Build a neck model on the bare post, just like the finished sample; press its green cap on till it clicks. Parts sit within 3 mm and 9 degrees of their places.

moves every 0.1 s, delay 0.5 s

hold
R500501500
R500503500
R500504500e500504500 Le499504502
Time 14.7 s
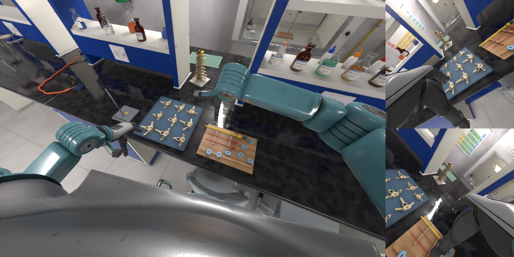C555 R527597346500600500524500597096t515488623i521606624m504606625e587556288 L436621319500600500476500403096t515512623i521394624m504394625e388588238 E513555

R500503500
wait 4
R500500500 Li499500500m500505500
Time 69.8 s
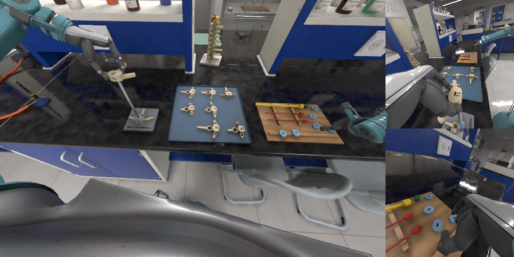C555 R648615333486590541594500533028t516517607i516577607m506543574e630555233 L437560349532585459418503443024t515483624i515433626m507455562e380539292 E513555

hold
hold
R499504503500499500500 L500512499
R497508507 L500526499
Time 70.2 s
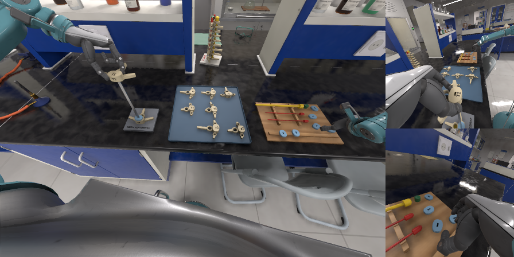C555 R648615333486590541594500533028t516517607i516577607m506543574e630555233 L437560349532585459418503443024t515483624i515433626m507455562e380539292 E513555

R496514512 L501542499
R496516515 L501553499
R496517513 L502558500
R497515508 L502557500e501512499
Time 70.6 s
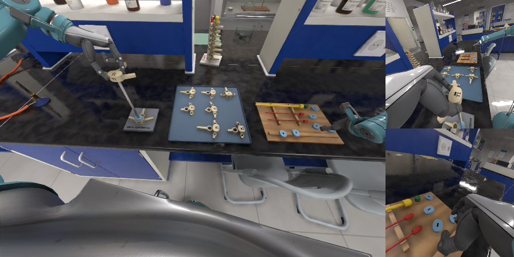C555 R648615333486590541594500533028t516517607i516577607m506543574e630556234 L437561349532585459418503443023t515483624i515433626m507455562e380539291 E513555

R498511504 L502556500e503512502
R499508501 L502554500500500500500e505515503
L501546500e506515504
R500502500 L501535499e505512503
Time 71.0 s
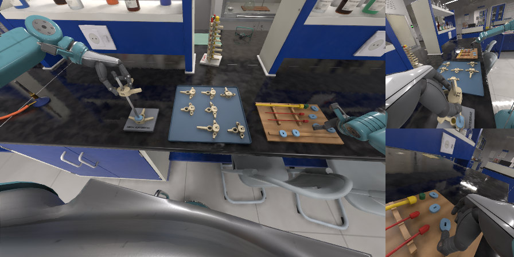C555 R646622339485590541594500534028t516517607i516577607m506543574e627560240 L438582349532585459418503443024t515483624i515434626m507455562e379545290 E513555

L501523499e503508502
L501514499500500500500e502504501
hold
hold
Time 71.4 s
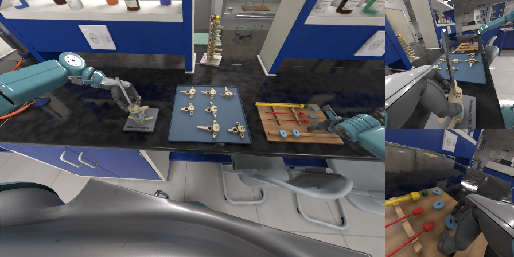C555 R646625340485590541594500534028t516517607i516577607m506543574e626562241 L438603349532585458418503443024t515484624i515434626m507455562e381550291 E513555

L501502499
hold
Rt500502499i500497500 Lt502490499i501508498
R501501499t501505500i500495501 Lt501497500i500503500
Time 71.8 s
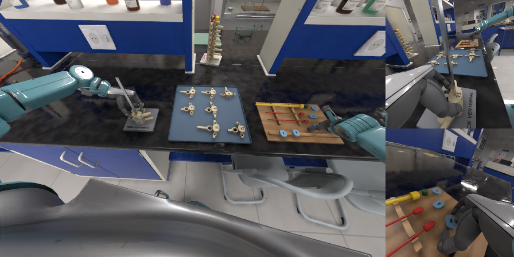C555 R646625340485590541594500534028t516517607i516577607m506543574e626562241 L438609349533585458418504443024t515484624i515434626m507455562e382552292 E513555

Rt501505500 L501500499t500501500i500499500
R501501500i501495500 Lt500501500i500499500
Rt500502500i501495500 L500499500t500502500i500498500
R500501500t500502500i501495500 L499494500t500502500i500498500
Rt499498500i500499500 L497487503t500505500i500493500m500500502
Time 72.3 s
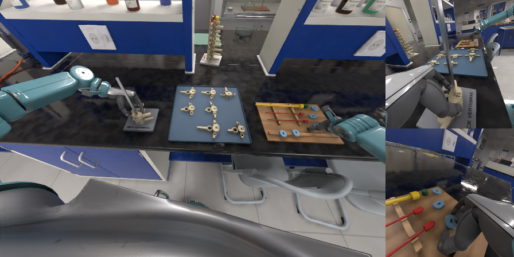C555 R646625340485590541594500534027t516518606i516575607m506543574e626562241 L438610349533585459418504443024t515484624i515434626m507455562e382552292 E513555

Rt499501499i500498498m500500499 L490482512500499500500i500489499m500501506
Rt499503499i500496498m500500497 L482479523t500501500
R500499500t500505499 L481475529501496502500t500498500m500500506
R501497501t501506499i501494499m500500497 L485472529502494504500t500496500i500499500m500500506
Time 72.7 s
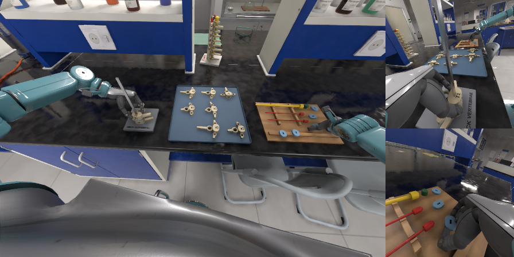C555 R646625340485590541594500534020t517522607i517570608m506543574e626562241 L438609349533585458418503443028t515486624i515432626m507455562e382552292 E513555

R501489501m500500497 L491475524502494505500
R499481500500499500500t500505499i501493498m500500497 L495481517502495504500m500500503
R491475501500496500500m500500497 L497488511501496503500t500499500
R480472503500492500500m500500497 L498493506
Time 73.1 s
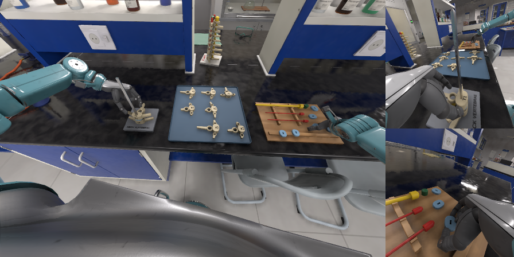C555 R646625340485590541594500534019t517522606i517569607m506543572e626562241 L432601356533585459419503442036t515490624i515421625m507456568e384550295 E513555

R465472504500485500500 L499498503
R451473505500479500500m500500497e505487495
R442472505500476500500e504487499
R438472506500474501500
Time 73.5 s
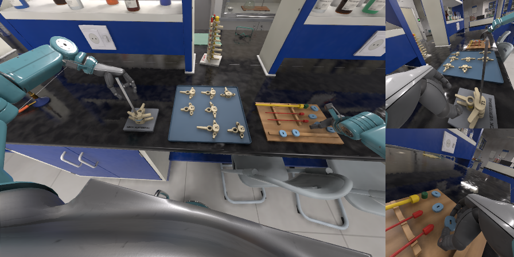C555 R645620340485590541594500535019t517523607i517569608m506543568e627559240 L429591365531588464424501435033t515486624i515421625m507456573e386547298 E513555

R437472506500474501500m500501499
R437472507500474501500
R437472508500474500500
R436472509500474500500
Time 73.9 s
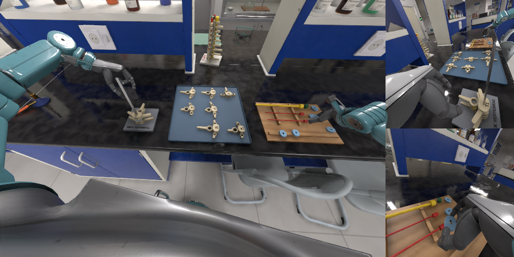C555 R628608342476590536583499556019t517523607i517569608m506543565e629554238 L428590366531588464425500434032t515486624i515421625m507456574e387547299 E513555

R436473508500474501500e490493528
R438473507499474501500e488491530
R438474508500475501500e484493533
R438475509500475501500
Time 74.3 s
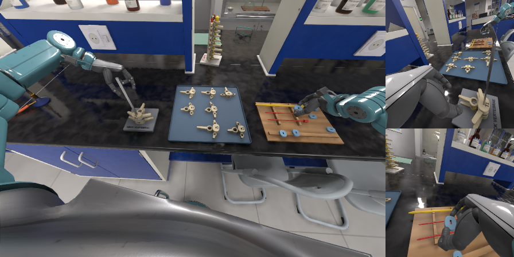C555 R601596344464590525556499583019t517523607i517569608m506544563e628552243 L428590366531588465425500434032t515486624i515421625m507456574e387547299 E513555

R436475509500475500500
R435475508500474500500
R435474508500474500500
R436473509500475500500
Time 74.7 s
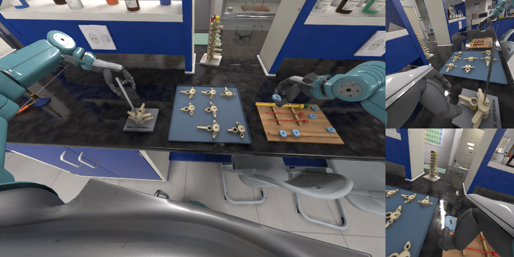C555 R574584347458590509521500598019t517523607i517569608m506544563e623549256 L428590366531588465425500434032t515486624i515421625m507456574e387547299 E513555

R437473508500475500500e453484538
R437473507500475501500e447482535
R439473507500476501500
R442475506500478500500
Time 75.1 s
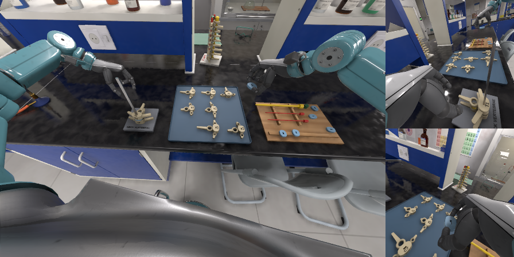C555 R546573350457590492483500599019t517523607i517569608m506544563e610546274 L428590366531588465425500434032t515486624i515421625m507456574e387547299 E513555

R454481505501482500500
R468486504501487500500
R482491502500493500500
R490494501500496500500e485488500
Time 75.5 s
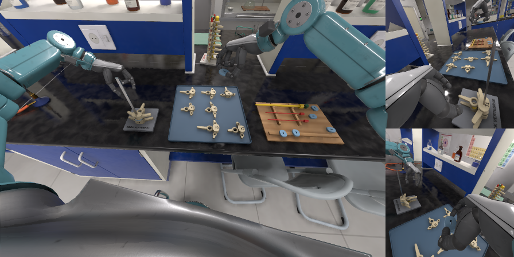C555 R519562353462590477448500585019t517523607i517569608m506544563e587539289 L428590366531588465425500434032t515486624i515421625m507456574e387547299 E513555

Re494494500
R499499501501500500500
R500500500
L500500500
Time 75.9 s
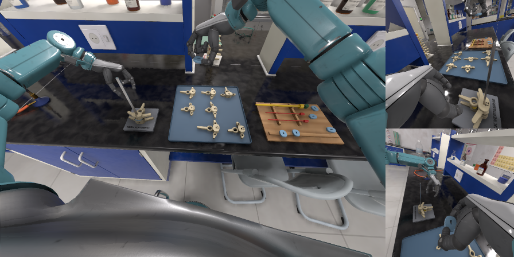C555 R502554355469590468429500570019t517523607i517569608m506544563e566532294 L428590366531588465425500434032t515486624i515421625m507456574e387547299 E513555

B500500501
B502500509
B506500524
B509499541
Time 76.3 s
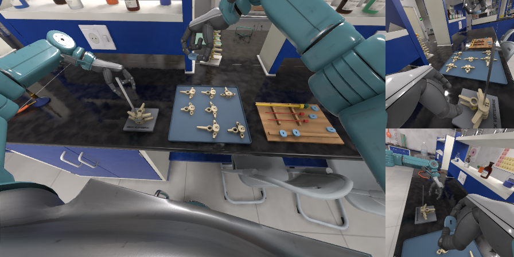C555 R500553355470590468427500569019t517523607i517569608m506544563e565530294 L428590366531588465425500434032t515486624i515421625m507456574e387547299 E513555

B512498554
B514498562
B515499565
B514499562
